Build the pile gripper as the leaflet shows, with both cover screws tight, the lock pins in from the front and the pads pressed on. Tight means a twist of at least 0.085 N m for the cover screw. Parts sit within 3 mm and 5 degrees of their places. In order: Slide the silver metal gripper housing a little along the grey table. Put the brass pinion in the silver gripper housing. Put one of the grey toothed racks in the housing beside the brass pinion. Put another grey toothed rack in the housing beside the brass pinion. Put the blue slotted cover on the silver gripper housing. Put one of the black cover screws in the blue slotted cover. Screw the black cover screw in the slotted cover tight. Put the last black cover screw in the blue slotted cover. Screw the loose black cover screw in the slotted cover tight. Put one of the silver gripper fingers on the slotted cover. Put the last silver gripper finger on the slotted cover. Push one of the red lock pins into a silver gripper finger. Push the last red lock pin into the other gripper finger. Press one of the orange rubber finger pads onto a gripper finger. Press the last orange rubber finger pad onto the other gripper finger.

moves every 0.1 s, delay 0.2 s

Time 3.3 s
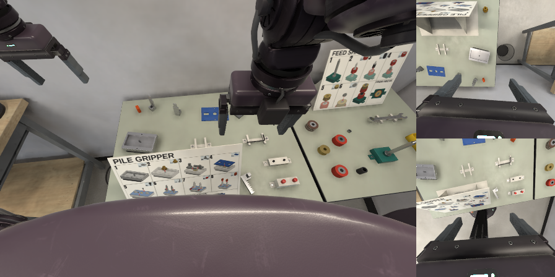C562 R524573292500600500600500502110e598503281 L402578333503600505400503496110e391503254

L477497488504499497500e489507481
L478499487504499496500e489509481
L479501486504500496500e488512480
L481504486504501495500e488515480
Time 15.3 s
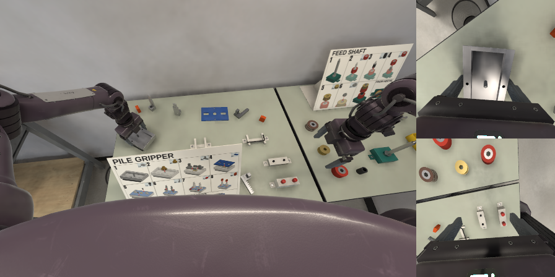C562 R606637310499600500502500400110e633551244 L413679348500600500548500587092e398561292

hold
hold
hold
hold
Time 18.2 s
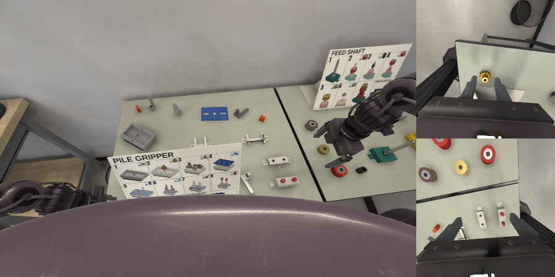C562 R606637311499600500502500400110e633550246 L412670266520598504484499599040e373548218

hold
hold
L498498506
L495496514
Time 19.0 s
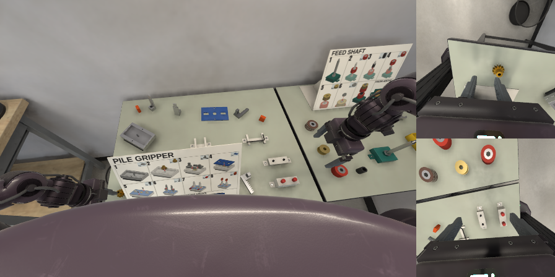C562 R606637311499600500502500400110e633550245 L409669274520598504484500599040e372550223

L499502504
L500500500
hold
hold
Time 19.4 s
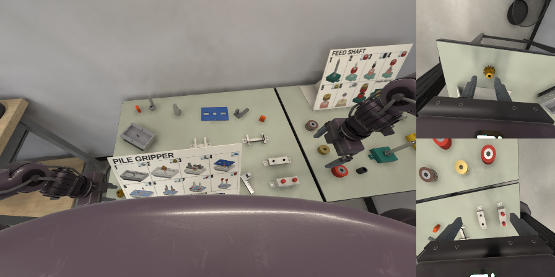C562 R606637311500600500502500400110e633550245 L408670277521598503484500599040e371550225

L498499502
L497499505
L498500505
L499501504
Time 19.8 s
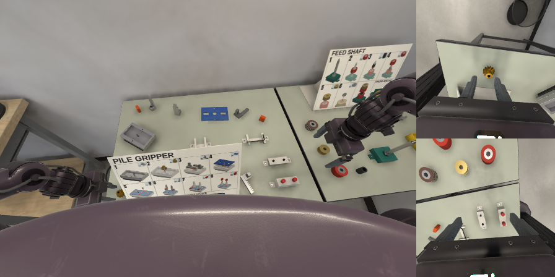C562 R606637311499600500502500400110e633550245 L407670278521598503484500599040e371551226

hold
hold
L500499499
hold
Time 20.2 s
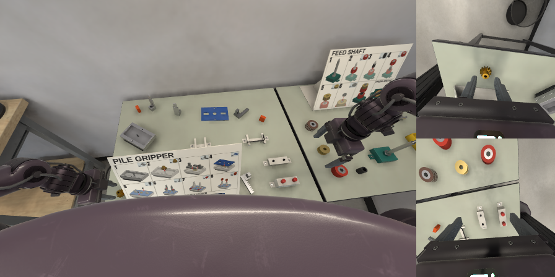C562 R606637311500600500502500400110e633550245 L407670280521598504484500599040e371551227

L500500499
L501506499
L502512499
L503515499
L503514499
L503511499
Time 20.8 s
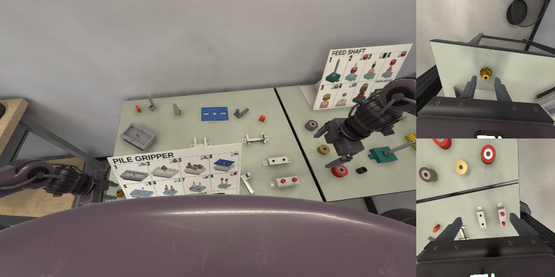C562 R606637311499600500502500400110e633550245 L408674280521598504484500599040e371552231

L501507499
L501504499
hold
hold
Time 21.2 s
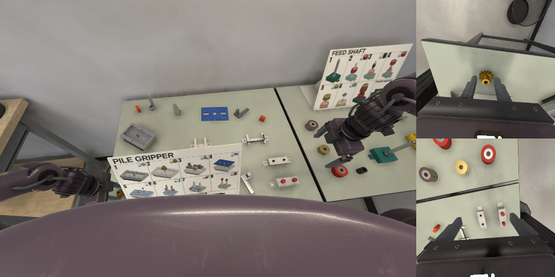C562 R606637311500600500502500400110e633550245 L409678280521598503484500599040e371553234

L500499499500500500460
hold
hold
hold
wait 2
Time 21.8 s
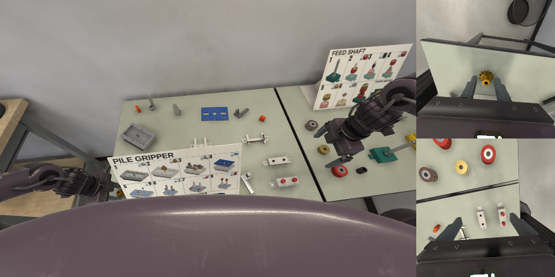C562 R606637311499600500502500400110e633550245 L409678280521598503484500599028e371553234

L500499499
L500495499
L500488499
L500480499
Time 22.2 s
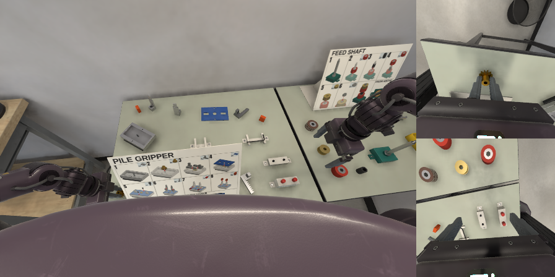C562 R606637311500600500502500400110e633550245 L409678280521598503484500599017e371553234

L501475500
L501478500
L501485499
L500492500
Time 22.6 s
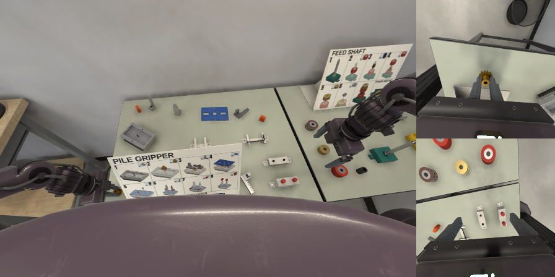C562 R606637311500600500502500400110e633550245 L409669280520598504484500599017e371550227

L500497500
hold
hold
L494499504
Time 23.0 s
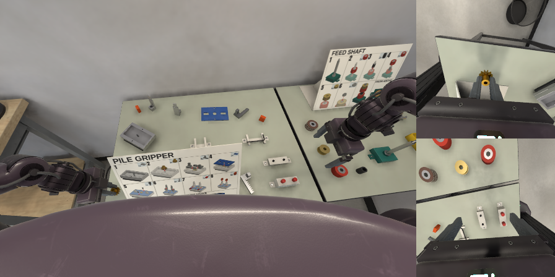C562 R606637311499600500502500400110e633550245 L409667280521598503484500599017e371550226

L489498512
L488497527500499500500
L490496540500498500500
L494496550500498500500
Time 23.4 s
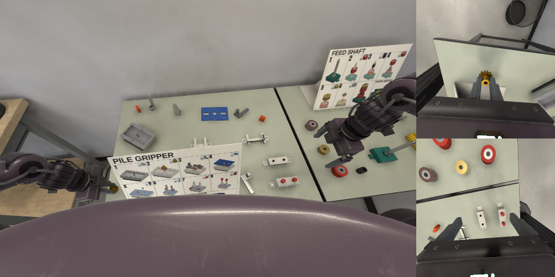C562 R606637311499600500502500400110e633550245 L406666284521598503483500599017e371551230

R500500499 L498497554500498501500
L502496555500498501500
L504495555500498500500e509505548
L506496554501498500500e512504548
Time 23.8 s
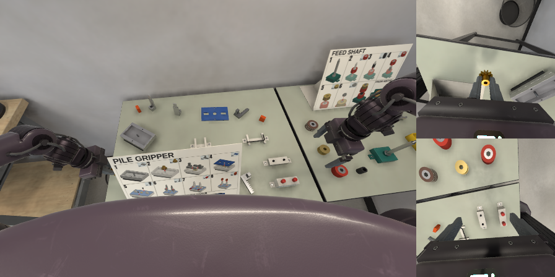C562 R606637311500600500502500400110e633550245 L404665306520598504480500598017e372555247

L508498554501497501500e516506547
L511500552e521507548
L513500549500498500500
L515503539
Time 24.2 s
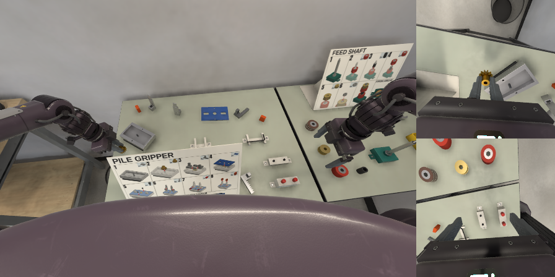C562 R606637310499600500502500400110e633550244 L407664330520598504477500597017e378557268

L515505528501499500500
L511505515501499500500
L508503505501499500500
hold
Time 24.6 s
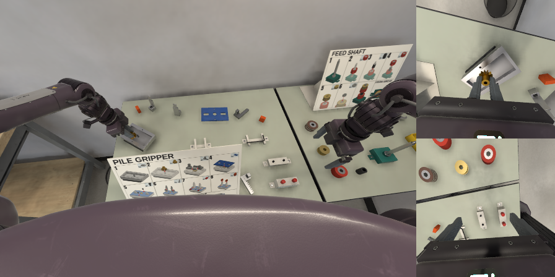C562 R606638310500600500502500400110e633551244 L413667346520598505475500597017e386561279

L501499499
hold
hold
L499501499
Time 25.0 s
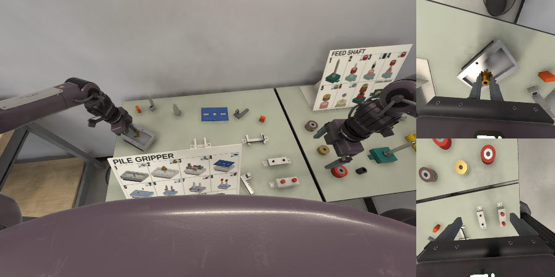C562 R606638310499600500502500400110e633551244 L414667347520598506474500597017e386561280

L498502500
hold
L499501499
L500502499
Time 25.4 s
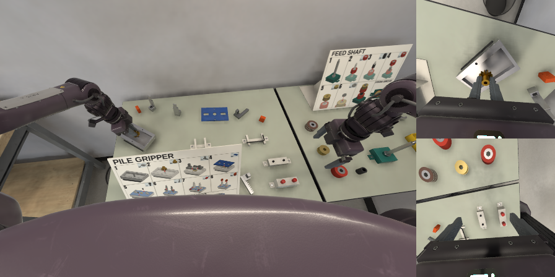C562 R606638310499600500502500400110e633551244 L414668348520598505474500597017e387562280

L500502500
L500502500
L500502499
hold
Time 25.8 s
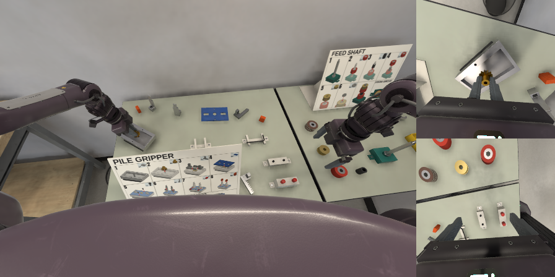C562 R606638310499600500502500400110e633551244 L414669348520598505474500597017e387563281

hold
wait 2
L499502498
L499505498
L499506498
